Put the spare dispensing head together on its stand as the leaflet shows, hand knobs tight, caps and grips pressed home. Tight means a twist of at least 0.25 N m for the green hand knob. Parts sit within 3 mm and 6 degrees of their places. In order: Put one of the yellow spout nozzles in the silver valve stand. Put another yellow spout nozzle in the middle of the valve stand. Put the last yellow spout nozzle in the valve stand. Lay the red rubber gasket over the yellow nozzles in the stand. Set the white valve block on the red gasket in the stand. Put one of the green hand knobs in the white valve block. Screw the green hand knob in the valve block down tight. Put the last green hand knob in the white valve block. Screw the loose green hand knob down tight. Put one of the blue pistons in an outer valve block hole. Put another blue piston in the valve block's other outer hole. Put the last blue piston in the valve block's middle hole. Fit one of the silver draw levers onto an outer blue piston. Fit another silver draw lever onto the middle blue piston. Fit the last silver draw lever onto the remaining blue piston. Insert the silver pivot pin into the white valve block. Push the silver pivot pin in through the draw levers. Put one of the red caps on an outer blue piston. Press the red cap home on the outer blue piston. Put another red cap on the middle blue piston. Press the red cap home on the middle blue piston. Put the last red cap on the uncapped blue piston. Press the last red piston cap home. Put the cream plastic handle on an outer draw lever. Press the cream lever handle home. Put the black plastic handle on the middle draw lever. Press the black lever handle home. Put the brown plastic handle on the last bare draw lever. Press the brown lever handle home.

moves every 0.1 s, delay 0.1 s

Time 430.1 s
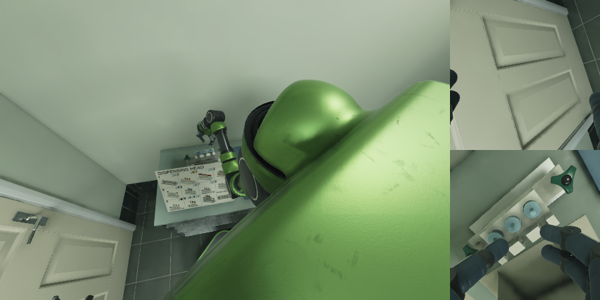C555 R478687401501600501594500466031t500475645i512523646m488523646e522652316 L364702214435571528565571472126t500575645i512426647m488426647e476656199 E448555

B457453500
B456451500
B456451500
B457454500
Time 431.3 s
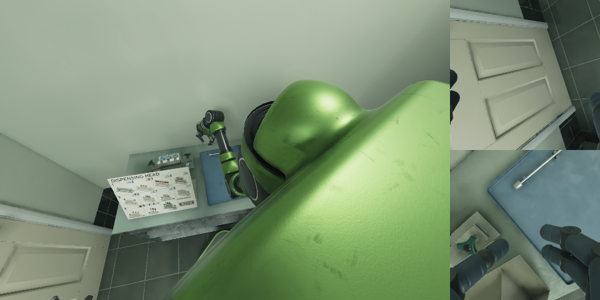C555 R469688396500600501594500466031t500475645i512523646m488523646e512654311 L355704208435571527565571473126t500575645i512426647m488426647e465658194 E448555

hold
hold
hold
hold
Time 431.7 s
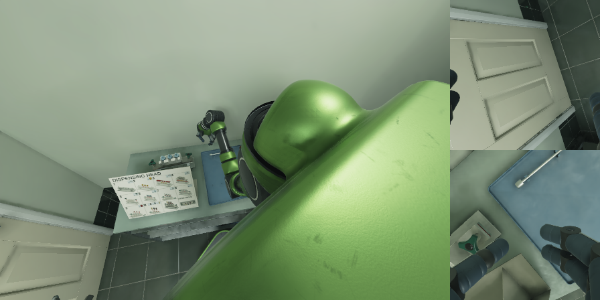C555 R471687396500600501594500466031t500475645i512523646m488523646e514653311 L357702209435571528565571472126t500575645i512426647m488426647e468657194 E448555

hold
hold
hold
hold
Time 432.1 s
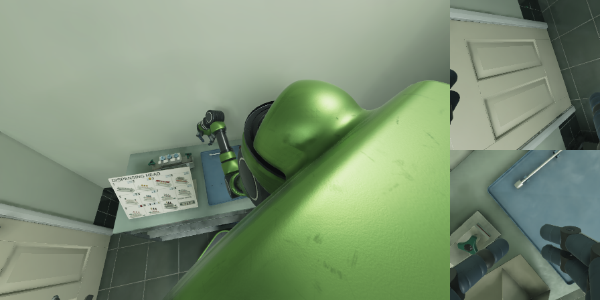C555 R471688397500600500594500466031t500475645i512523646m488523646e514654311 L357704209435571527565571472126t500575645i512426647m488426647e468658194 E448555

hold
hold
R501502499e500503501 L501502499e499503500
R500509499e500510501 L500510499e499510500
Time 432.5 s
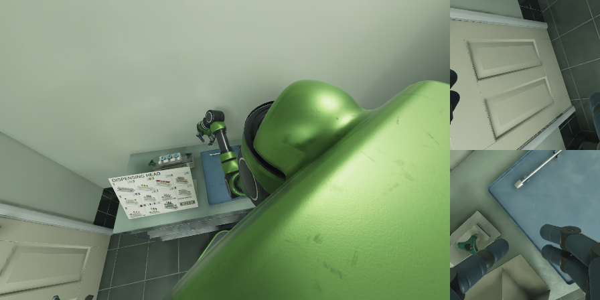C555 R471688397500600501594500466031t500475645i512523646m488523646e514654311 L357704209435571527565571472126t500575645i512426647m488426647e468658194 E448555

R500519499e500518501 L500520499e499519500
R500528499e500525500 L500528499e500525500
R500532499e500528499 L500532499e500528500
R501532499e500528499 L501532499e500528500
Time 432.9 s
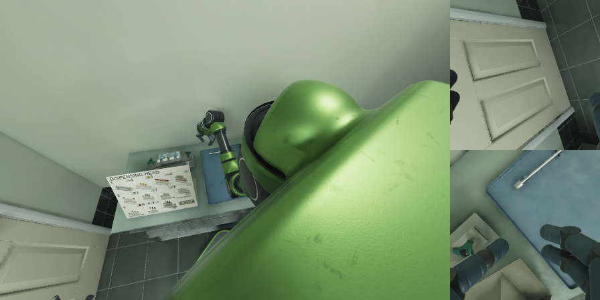C555 R471691399500600500594500466031t500475645i512523646m488523646e514655313 L357706211435571527565571472126t500575645i512426647m488426647e467659197 E448555

R501529499e500528500 L501529499e500528500
R501526499e500527501 L501526499e500528500
R501520499e499527502 L501521499e499528500
R500512499
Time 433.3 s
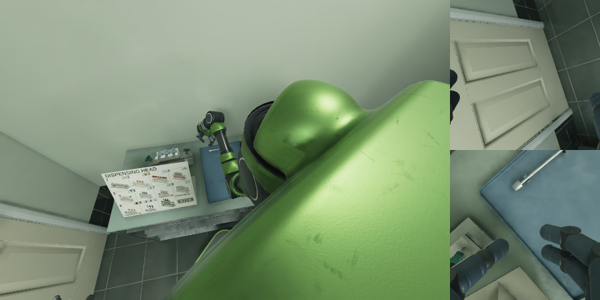C554 R468685399500600500594500467031t500475645i512523646m488523646e512649313 L356700210435571527565571473126t500575645i512426647m488426647e467654196 E448555

hold
L500501500
hold
hold
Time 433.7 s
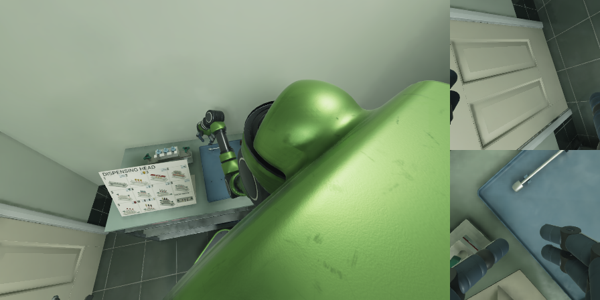C555 R470688397500600501594500466031t500475645i512523646m488523646e514653312 L356703209435571527565571472126t500575645i512426647m488426647e467657195 E448555

hold
R503500499501500501500t500499500i500502500m500502500
R505500499503501502500
R509500500506502504500
R512500500509503506500
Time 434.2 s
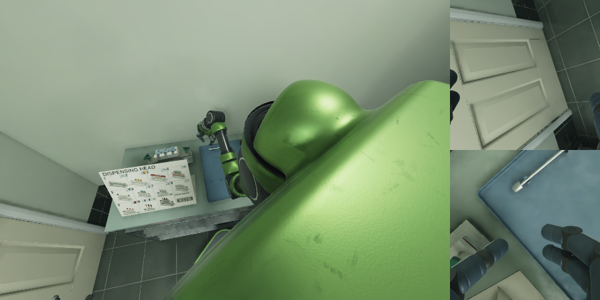C555 R471688397498600503594503465033t500474645i512525646m488525646e515653310 L356703210435571527565571472126t500575645i512426647m488426647e467657195 E448555

R517500500512504508500
R521500499516505510500
R523499499518506511500
R524499498519507511500
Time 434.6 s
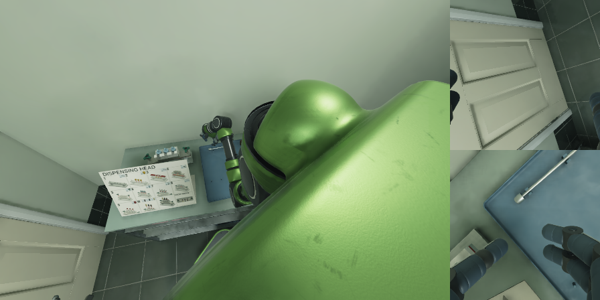C555 R477688398489598519591518462034t500474645i512525646m488525646e519656299 L356703209435571527565571472126t500575645i512426647m488426647e467657195 E448555

R523499498519509510500
R523500498519510510500
R522502499519511509500
R522503500518512508500
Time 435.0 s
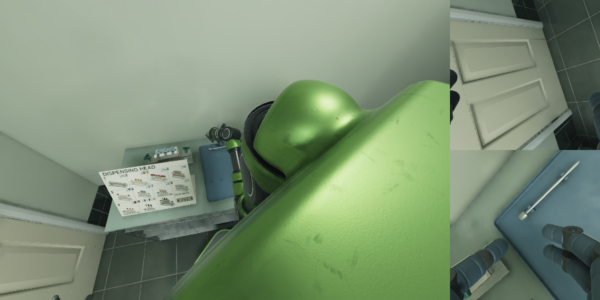C555 R484688399481590540584536459034t500474645i512525646m488525646e523658285 L356703210435571527565571472126t500575645i512426647m488426647e467657195 E448555

R522503500518513507500
R522502500518514506500
R523501500517515504500
R523500500516516503500
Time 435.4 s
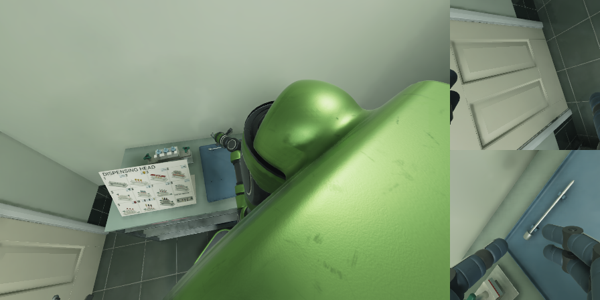C555 R491688399483578560574550456034t500474645i512525646m488525646e525658273 L356703210435571527565571472126t500575645i512426647m488426647e467657195 E448555

R523501501516517502500
R523502500515518501500
R523503500514519500500
R523502500512520498500
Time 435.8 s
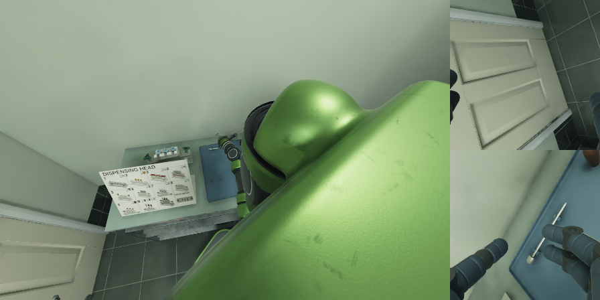C555 R498688400494567574564560451034t500474645i512525646m488525646e526656265 L356703210435571527565571472126t500575645i512426647m488426647e467657195 E448555

R521503500510520497500
R517502501508517497500
hold
hold
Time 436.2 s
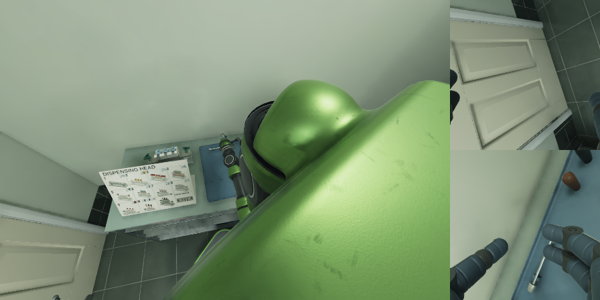C555 R504689401511559580556563446034t500474645i512525646m488525646e528656263 L356703210435571527565571472126t500575645i512426647m488426647e467657195 E448555

hold
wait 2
R501499500
R503498504501502500500
R507497512503505499500
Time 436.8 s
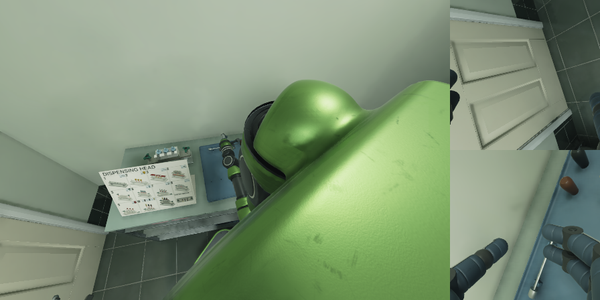C555 R505689401512558580555563446034t500474645i512525646m488525646e528656264 L356703210435571527565571472126t500575645i512426647m488426647e467657195 E448555

R513496521506510498500
R520495530507515497500
R528496535508521496500
R535498537506527495500
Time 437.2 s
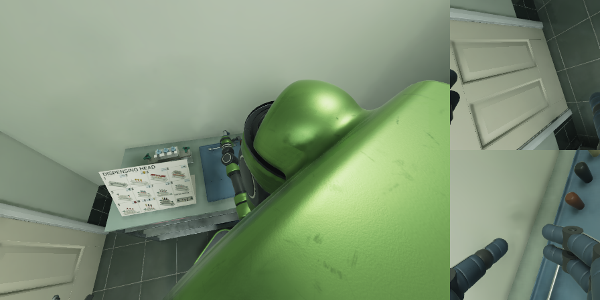C555 R511687410525552582549566443034t500474645i512525646m488525646e526657272 L356703210435571527565571472126t500575645i512426647m488426647e467657195 E448555

R541503533502532493500
R544508527497536492500
R544514517490538490500
R540519506483539490500
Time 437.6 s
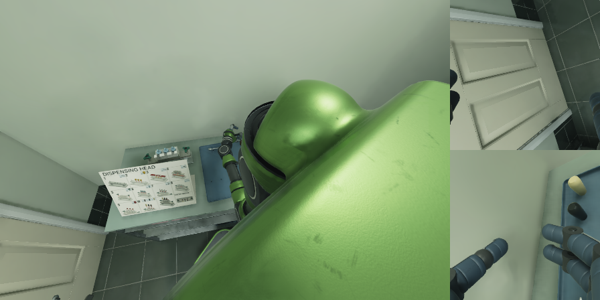C555 R525689419558548566530562428034t500474645i512525646m488525646e522658288 L356703210435571527565571472126t500575645i512426647m488426647e467657195 E448555

R533521495477538490500
R523520485472535491500
R513516478468531492500
R504511475467526494500
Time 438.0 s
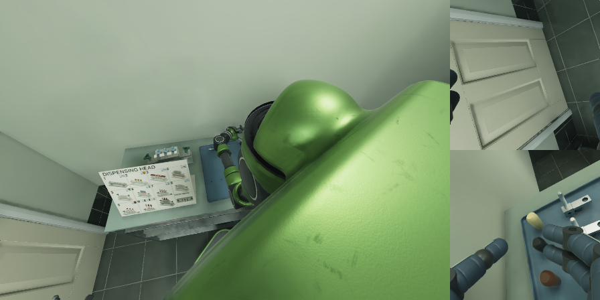C555 R535696415582553523502537407034t500474645i512525646m488525646e516655306 L356703210435571527565571472126t500575645i512426647m488426647e467657195 E448555

R498506475468522496500
R495502477472517497500
R494500482478512499500
R495499488486507500500
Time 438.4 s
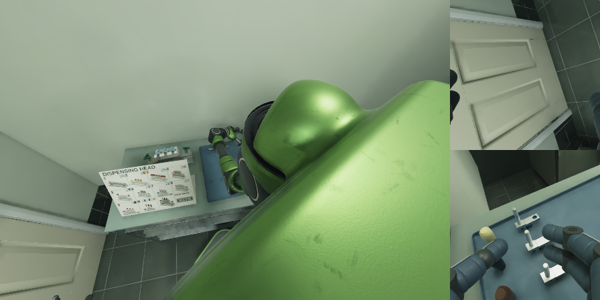C555 R534698407585551488483506402034t500474645i512525646m488525646e511651317 L356703210435571527565571472126t500575645i512426647m488426647e467657195 E448555

hold
hold
R500499498
hold
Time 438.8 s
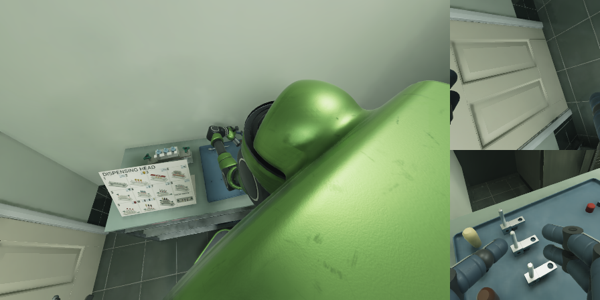C555 R533698406585550483480500402034t500474645i512525646m488525646e511650319 L356703209435571527565571472126t500575645i512426647m488426647e467657195 E448555

hold
R501502499t500504500i500496500m500496500
R501506498t500502500i500498500m500498500
R500512499m500498500
R499518499t500502500i500498500m500498500
R500525499t500507498i500495499m500494499
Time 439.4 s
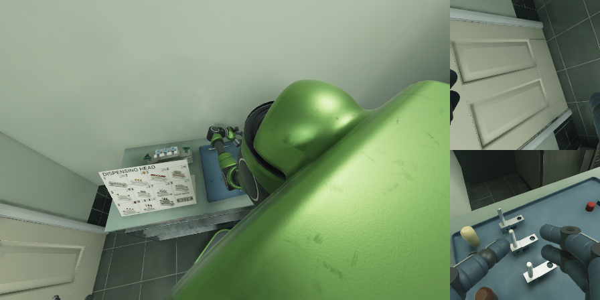C555 R533700405585550483480500402029t500476645i512523646m488523646e510649320 L356703209435571527565571472126t500575645i512426647m488426647e467657195 E448555

R501532499500501501500t500501500i500499500m500499500
R501532499t500505499i500496499m500496499
R500529499t500498502i500501501m500501501
R500520499t500498501
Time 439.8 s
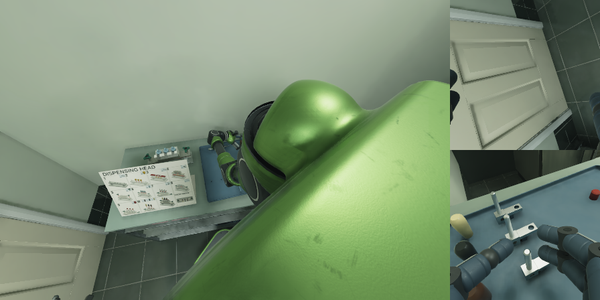C555 R533710405584550482479500402022t500481644i512520646m488520646e508647325 L356703210435571527565571472126t500575645i512426647m488426647e467657195 E448555

R500513498
hold
hold
hold
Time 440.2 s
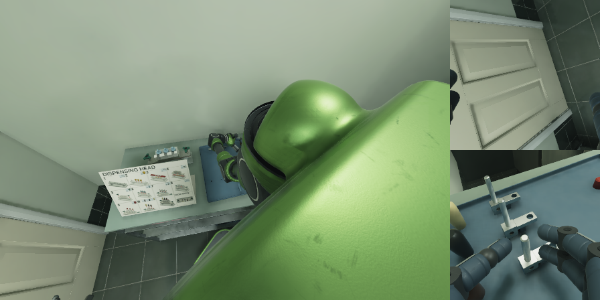C555 R533715405584550482479500402026t500478645i512521647m488521647e508646326 L356703209435571527565571472126t500575645i512426647m488426647e467657195 E448555

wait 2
R501501500
R502503500
R502503500
hold
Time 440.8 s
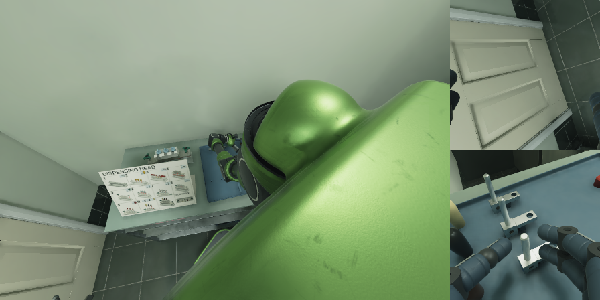C555 R533716405584551482479500402026t500478645i512521647m488521647e508645327 L356703209435571527565571472126t500575645i512426647m488426647e467657195 E448555

hold
hold
Rt500504500i500496500m500495500
Ri500495500
Rt500504500i500495500m500494500
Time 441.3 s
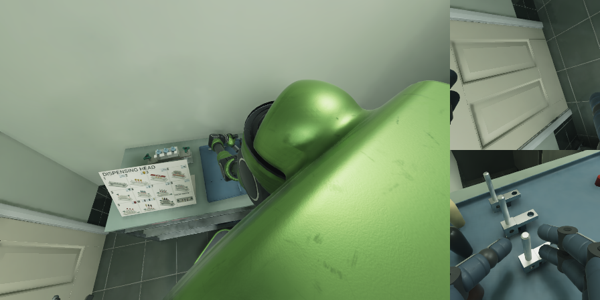C555 R533716405584551482479500402022t500480645i512520647m488519647e508645327 L356703209435571527565571472126t500575645i512426647m488426647e467657195 E448555

Rt500504500i500495500m500494500
Rt500504500i500495500m500494500
Rt500504500i500495500m500494500
Rt500504500i500495500m500494500
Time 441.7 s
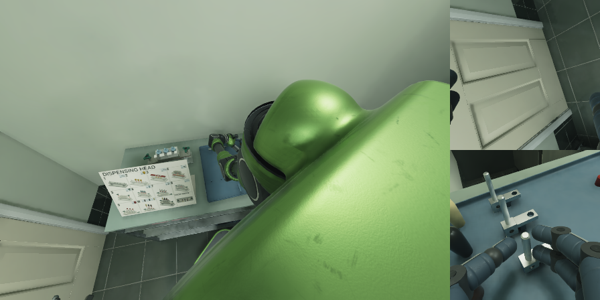C555 R533716405584551482479500402011t500484645i512514647m488513647e508645327 L356703209435571527565571472126t500575645i512426647m488426647e467657195 E448555

Rt500504500i500495500m500499499
Rt500504500i500495500
Rt500499500i500495500
Rt500501499i500498499m500497499
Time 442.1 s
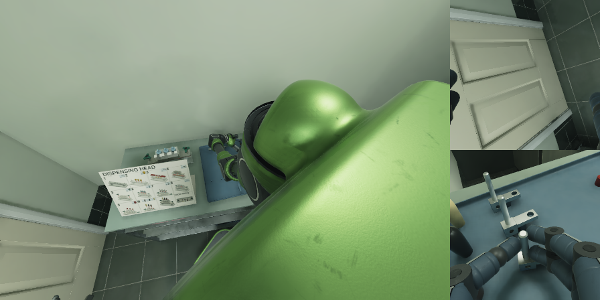C555 R533716405584551482479500402004t500488645i512509647m488511646e508645327 L356703210435571527565571472126t500575645i512426647m488426647e467657195 E448555

Rt500506497i500496497m500494498
Rt500510496i500495497m500492498
Rt500508497i500497498m500494498
Ri500496498m500493497
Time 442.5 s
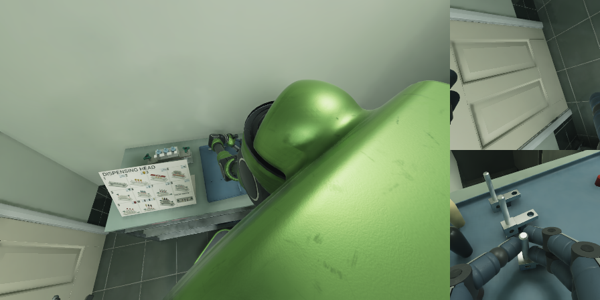C555 R533716405584551482479500402001t500490644i512507646m488509646e508645327 L356703209435571527565571472126t500575645i512426647m488426647e467657195 E448555

hold
Rt500507497m500492497
R501498499i500496498
R501495499
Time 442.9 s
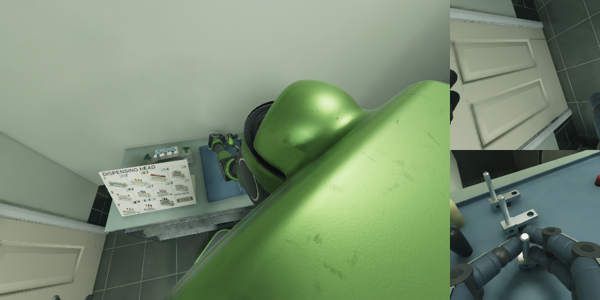C555 R533716405584551482479500402001t500490644i512506645m488509646e508645327 L356703209435571527565571472126t500575645i512426647m488426647e467657195 E448555

R502489499t500508497
R501482499i500496499m500491497
R501479498m500491496
R500481498m500490496
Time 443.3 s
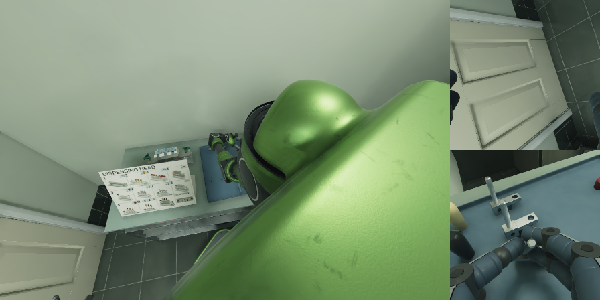C555 R534713405584551482479500402000t500492644i512505645m488509646e509647324 L356703209435571527565571472126t500575645i512426647m488426647e467657195 E448555

R500486498t500507497i500496498m500489495
Rt500508497m500488495
hold
Ri500497499
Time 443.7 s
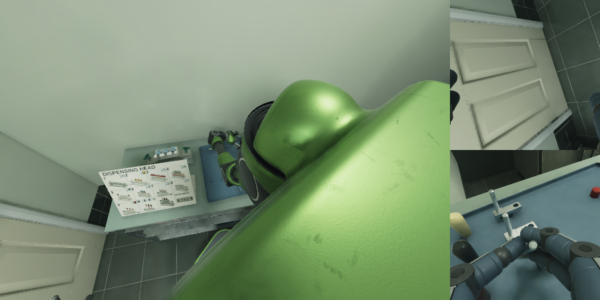C555 R533709405584551482479500402000t500492644i512504645m488509646e509648322 L356703210435571527565571472126t500575645i512426647m488426647e467657195 E448555

Rm500487494
hold
hold
R500499499499499501500
R500499499498497503500
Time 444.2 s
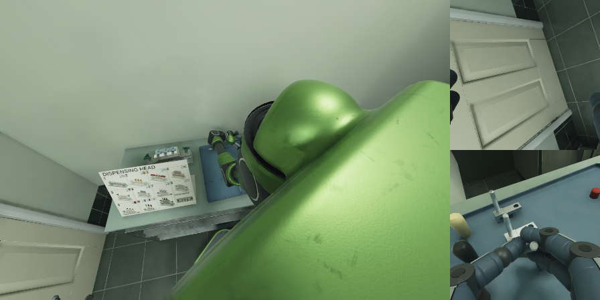C555 R533709405584551482479500402000t500492644i512504645m488509646e509648322 L356703209435571527565571472126t500575645i512426647m488426647e467657195 E448555

R500499499496494506500
R501500499494491508500
R501501498493489509500
R501501498492488510500
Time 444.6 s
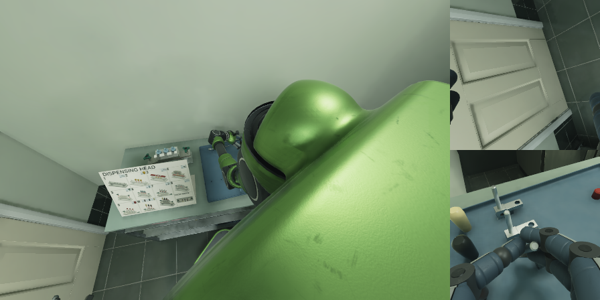C555 R533709405582555485486494401000t500492644i512504645m488509646e512650317 L356703209435571527565571472126t500575645i512426647m488426647e467657195 E448555

R501501499492488510500
R501502500492488511500
R501502500492488511500i500497500m500486494
R502502500492488511500
